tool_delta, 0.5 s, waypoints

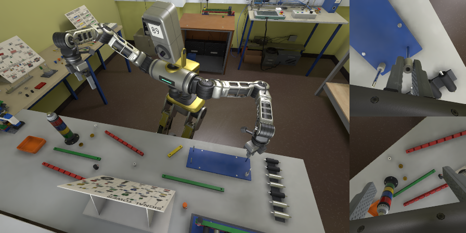R -464 481 680, 0 100 0, 79 0 -61, 110. L 372 789 429, 0 100 0, 89 0 45, 15. Base. Camera 1665, -3 74 67, 100 4 0

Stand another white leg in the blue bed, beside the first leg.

R500500500500500500500 L500500523500500500485 B500500500
